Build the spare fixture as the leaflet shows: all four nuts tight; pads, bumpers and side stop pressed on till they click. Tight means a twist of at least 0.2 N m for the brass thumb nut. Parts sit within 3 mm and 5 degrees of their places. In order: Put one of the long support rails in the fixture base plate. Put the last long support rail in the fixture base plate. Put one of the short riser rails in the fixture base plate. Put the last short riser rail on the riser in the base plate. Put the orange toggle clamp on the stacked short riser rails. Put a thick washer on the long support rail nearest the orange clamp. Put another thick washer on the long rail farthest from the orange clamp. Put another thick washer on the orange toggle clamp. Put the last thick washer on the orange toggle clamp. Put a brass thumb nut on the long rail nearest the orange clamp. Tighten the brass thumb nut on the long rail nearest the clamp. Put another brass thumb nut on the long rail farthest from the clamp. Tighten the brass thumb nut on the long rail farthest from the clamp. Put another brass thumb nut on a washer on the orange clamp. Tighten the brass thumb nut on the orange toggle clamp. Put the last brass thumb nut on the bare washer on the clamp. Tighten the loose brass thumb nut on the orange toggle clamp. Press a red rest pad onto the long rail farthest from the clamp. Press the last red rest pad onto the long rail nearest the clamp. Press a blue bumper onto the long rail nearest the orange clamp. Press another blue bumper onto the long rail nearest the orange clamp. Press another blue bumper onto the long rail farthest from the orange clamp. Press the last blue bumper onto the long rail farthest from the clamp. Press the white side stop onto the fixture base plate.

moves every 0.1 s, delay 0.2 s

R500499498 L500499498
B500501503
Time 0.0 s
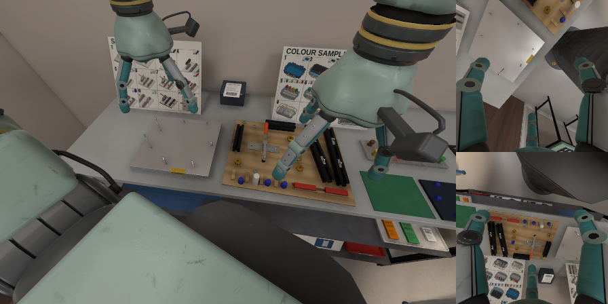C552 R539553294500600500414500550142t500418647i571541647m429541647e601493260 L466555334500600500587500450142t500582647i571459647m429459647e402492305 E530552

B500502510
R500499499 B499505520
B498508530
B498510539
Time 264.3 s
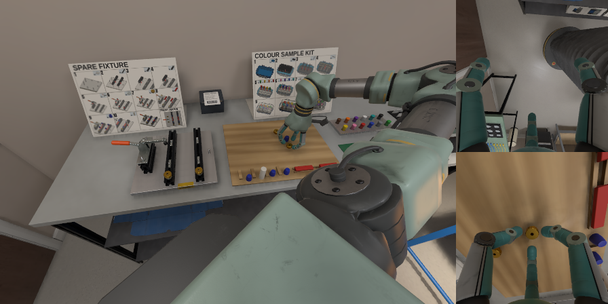C549 R567627376500600499438500422037t500473646i523513646m477513647e611542326 L393556226500600500573500568142t500582647i571459647m429459647e401493156 E457549

R500505499
hold
hold
hold
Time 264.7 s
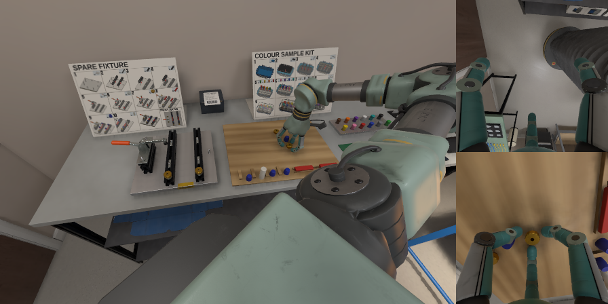C549 R567631376500600499438500422037t500473646i523513646m477513647e610544327 L393556226500600500573500568142t500582647i571459647m429459647e401493156 E457549

Rt500504500i496498500m504498500
hold
Rt500504500m504498500
Rt500504500i496498500m504498500
Rt500504500m504498500
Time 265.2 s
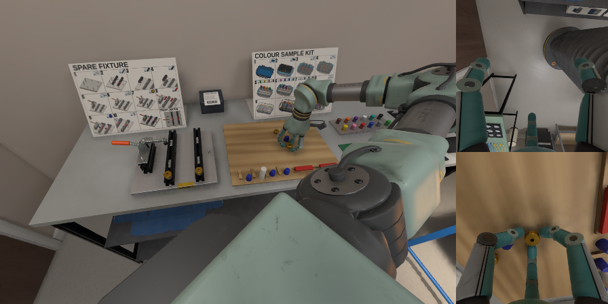C549 R567631376500600499438500422029t500477646i520511646m481511647e610544328 L393556226500600500573500568142t500582647i571459647m429459647e401493156 E457549

Rt500504500i496498500m504497500
Rt500504500i496498500m504497500
Rt500501500i499500500m502499499
Rt500505498i493496497m507496496
Rt500510495i487492493m513493492
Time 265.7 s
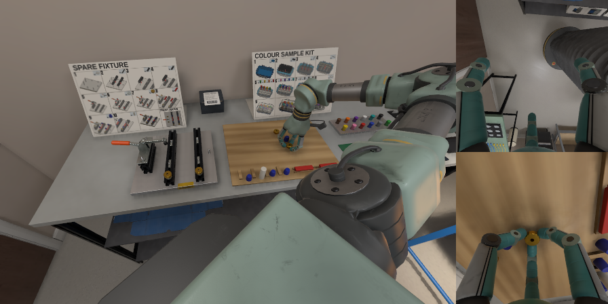C549 R567631376500600500438500422022t500481647i517510647m484509647e610544328 L393556226500600500573500568142t500582647i571459647m429459647e401493156 E457549

Rt500513494i484490491m516491491
Ri484491491
hold
hold
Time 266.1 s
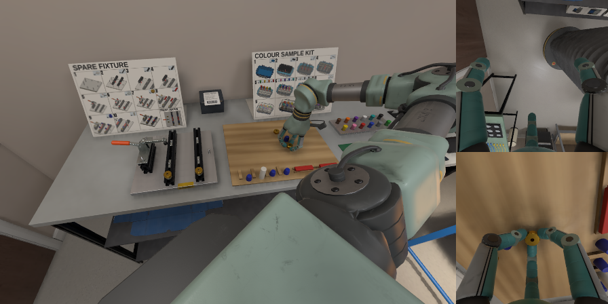C549 R567631376500600499438500422019t500482646i516509646m486508646e610544327 L393556226500600500573500568142t500582647i571459647m429459647e401493156 E457549

R500497499i484491491
R500494498m514493493
R500490499
R500485499
R500482499
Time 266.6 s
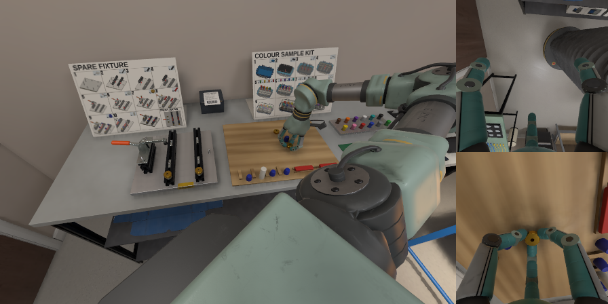C549 R567630376500600499438500422019t500482646i516509646m486508646e610543327 L393556226500600500573500568142t500582647i571459647m429459647e401493156 E457549

R500479499
R500480499
R500483499
R500489499
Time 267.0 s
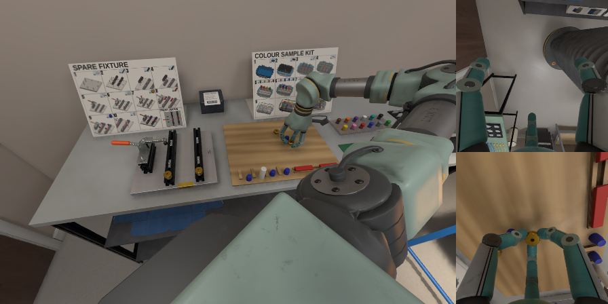C549 R567624376500600500437500422019t500482646i516509646m486508646e611541326 L393556226500600500573500568142t500582647i571459647m429459647e401493156 E457549

R500494499
hold
hold
R493492497500488500500
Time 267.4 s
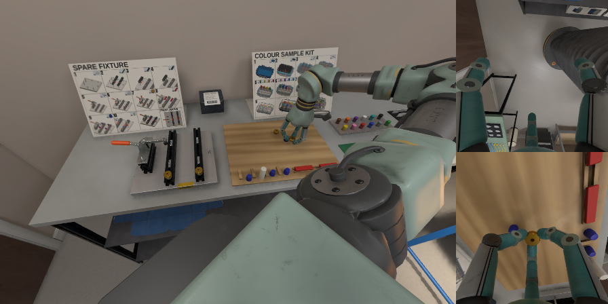C549 R567621376500600500438500422019t500482646i516509646m486508646e611541325 L393556226500600500573500568142t500582647i571459647m429459647e401493156 E457549

R485486495500475500500
R473481492501464500500
R463481490500459500500
R454481488500456500500
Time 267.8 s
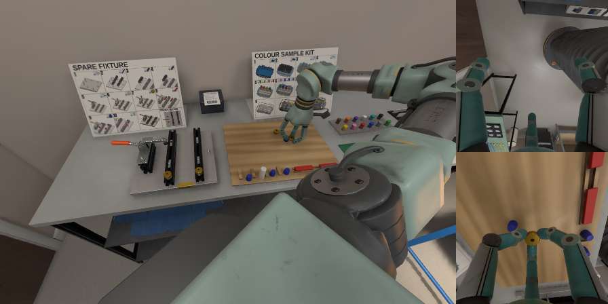C549 R565619375500600500449500414019t500482646i516509646m486508646e611541326 L393556226500600500573500568142t500582647i571459647m429459647e400493156 E457549

R449482487500455500500
R445483486500455500500
R443484485500455500500
R440485484500454500500
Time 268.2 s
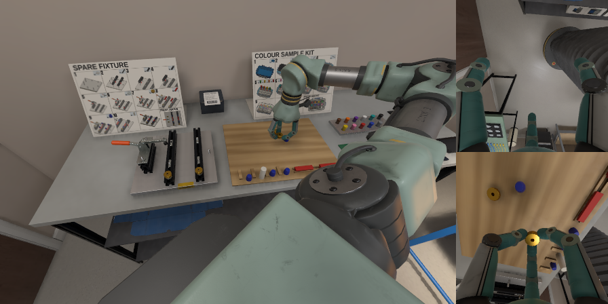C549 R549612372500600500500500400019t500482646i516509646m486508646e606545332 L393556226500600500573500568142t500582647i571459647m429459647e401493156 E457549

R439485483500454501500e455529535
R437486484500455501500e448523535
R437486484500455500500i484490490m515494493
R437487484500455500500
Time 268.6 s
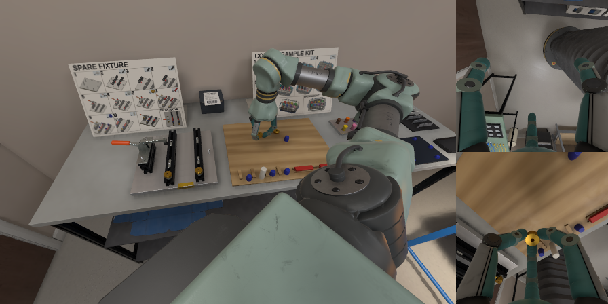C549 R528607366500600500555500417019t500483646i516509646m486508646e594556343 L393556226500600500573500568142t500582647i571459647m429459647e401493156 E457549

R438488485500455500500
R438490486500456500500
R438491486500456501500
R438492485500455501500
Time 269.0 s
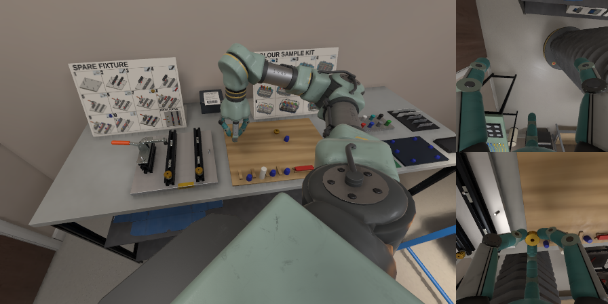C549 R502602360500600500594500466019t500483646i516509646m486509646e567560357 L393556226500600500573500568142t500582647i571459647m429459647e401493156 E457549

R438492485500455501500
R438493485500455500500
R439494485500455500500
R439496485500455501500
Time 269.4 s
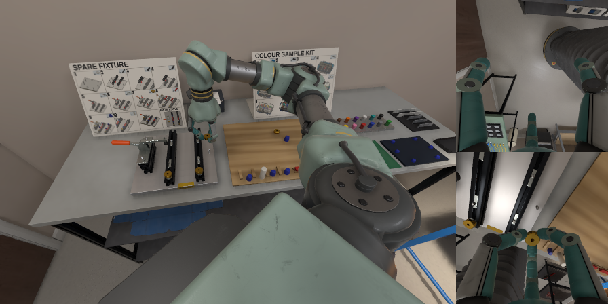C549 R479600355500600500597500523019t500483646i516509646m486509646e544556361 L393556226500600500573500568142t500582647i571459647m429459647e401493156 E457549

R440497485500455501500
R441498485500454501500e441492491
R444500486500454501500
R447502487500455501500
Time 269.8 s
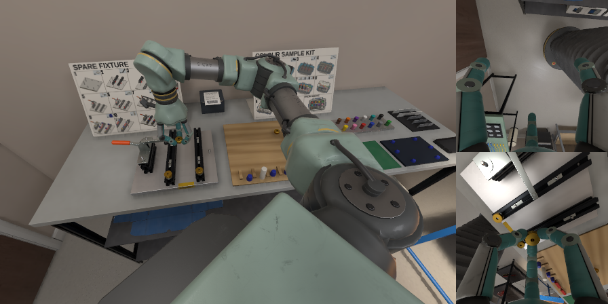C549 R456599350501600499569500572019t500483646i516509646m486509646e522551360 L393556226500600500573500568142t500582647i571459647m429459647e402493156 E457549

R451505488500456501500
R458508490501458501500
R467512492500462501500
R479514494500469501500
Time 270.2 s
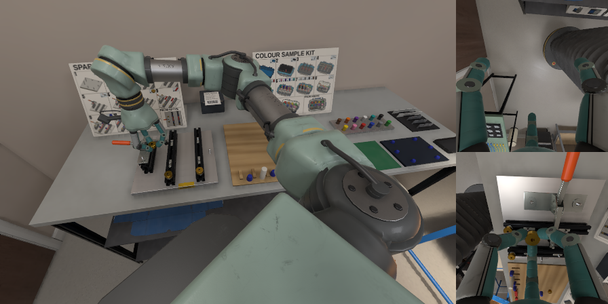C549 R437601345501600499519501598019t500483646i516509646m486508646e504548354 L393556226500600500573500568142t500582647i571459647m429459647e402493156 E457549

R489513496500477501500
R497509498500486501500
hold
hold
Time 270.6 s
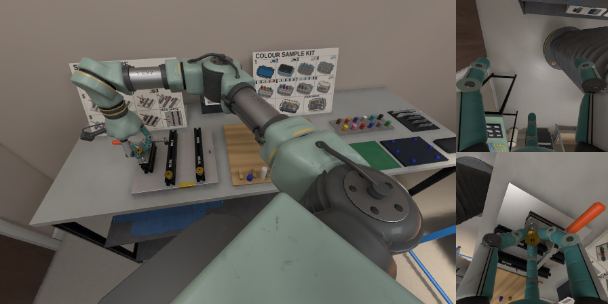C549 R429605343501600500484501599019t500483646i516509646m486508646e499549352 L393556226500600500573500568142t500582647i571459647m429459647e402493156 E457549

hold
R501499500
hold
R502500500
R502502501
R502505501
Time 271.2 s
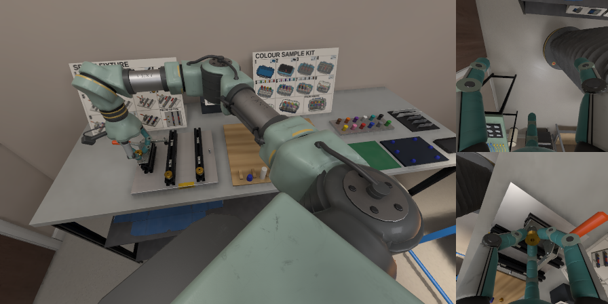C549 R428607343500600499479501598019t500483646i516509646m486508646e499550352 L393556226500600500573500568142t500582647i571459647m429459647e402493156 E457549

R502507501501500500500
R502507500
R502505500
hold
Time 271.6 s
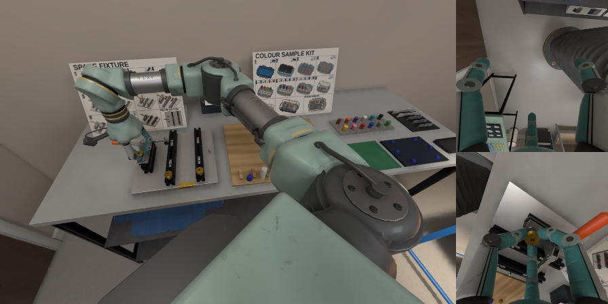C549 R428609344500600500479500598019t500483646i516509646m486508646e499551352 L393556226500600500573500568142t500582647i571459647m429459647e402493156 E457549

R502504500
Rt501511494i483491491m513494493
hold
hold
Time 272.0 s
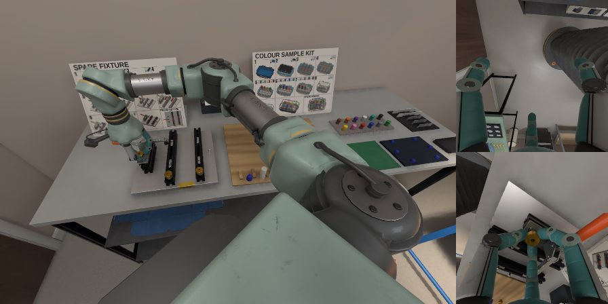C549 R428609344500600500479499598019t500483646i517509646m486509646e498551352 L393556226500600500573500568142t500582647i571459647m429459647e401493156 E457549

R502499500e498503499
R502495500e498502499
R503495499
hold
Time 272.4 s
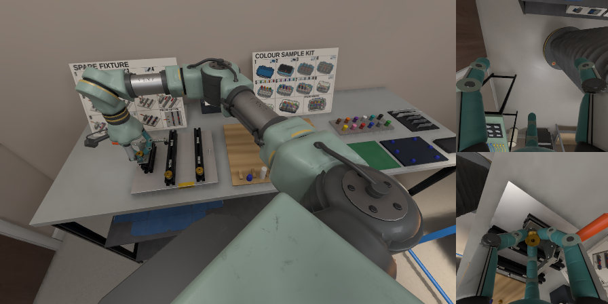C549 R428609344500600500479500598019t500483645i516509646m486509646e498551352 L393556226500600500573500568142t500582647i571459647m429459647e401493156 E457549

R503497499
hold
R502501500t501510496
R502503500
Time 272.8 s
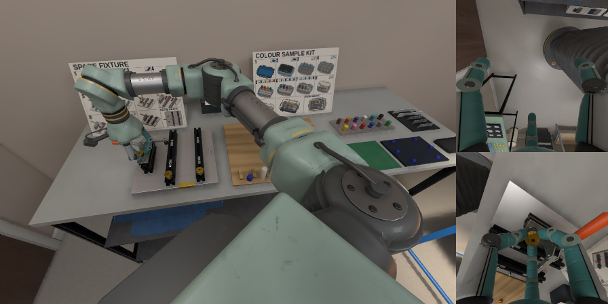C549 R429608343500600500479500598019t500483645i516510646m486509646e499551352 L393556226500600500573500568142t500582647i571459647m429459647e402493156 E457549

R502505500
R502505500
hold
hold
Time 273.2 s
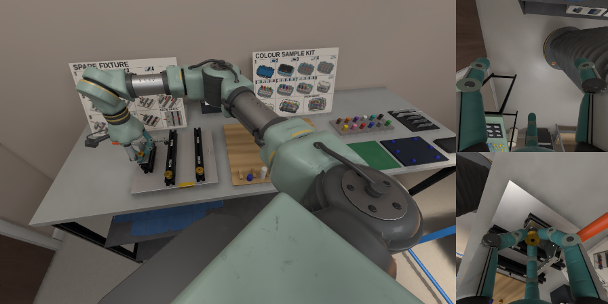C549 R429610344500600500479500598019t500483646i516509646m486509646e499552352 L393556226500600500573500568142t500582647i571459647m429459647e402493156 E457549

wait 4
R503499500
hold
hold
R503500500t501514493i478488486m517492491
Rt501514493i479488487
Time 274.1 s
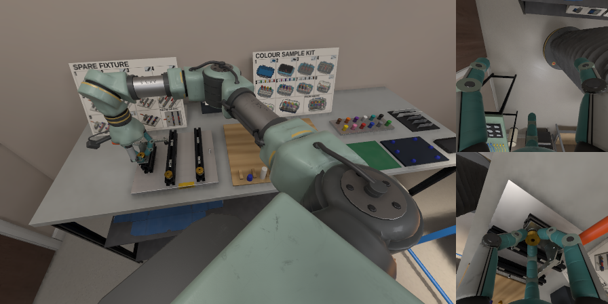C549 R429611344500600500479500598019t500483646i516509646m486509646e500553352 L393556226500600500573500568142t500582647i571459647m429459647e402493156 E457549

Rt500505498i492496497m506497498
R503500500t500499500i501500500m499501500
Rt500497500i502501500m498501500
Rt500496500i502501500m497502500
Ri501501500
Rm498501500
hold
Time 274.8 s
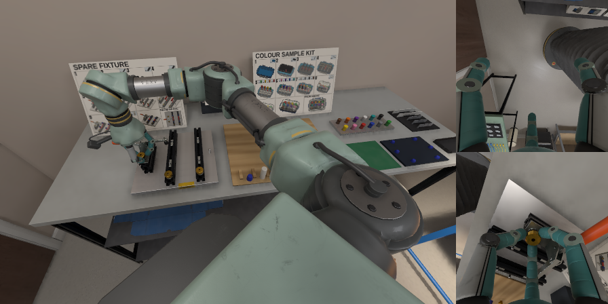C549 R430611344500600500479500598025t500480646i520511646m484510646e500553352 L393556226500600500573500568142t500582647i571459647m429459647e402493156 E457549

R501498499
R501493499
R501487500
R500483500
R500484500t500502501i497498500m502498501
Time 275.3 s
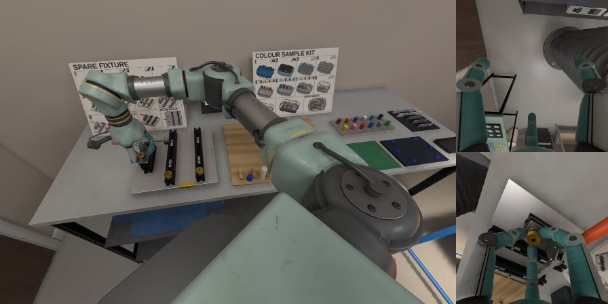C549 R429610344500600500479500598028t500478646i520512647m483511646e499553352 L393556226500600500573500568142t500582647i571459647m429459647e402493156 E457549

R501489499t500510501i490494500m507495501
Rt500506498i491495496m509495496
Rt500502500i498499500m502498500
Rt500502499i498499499m502499499
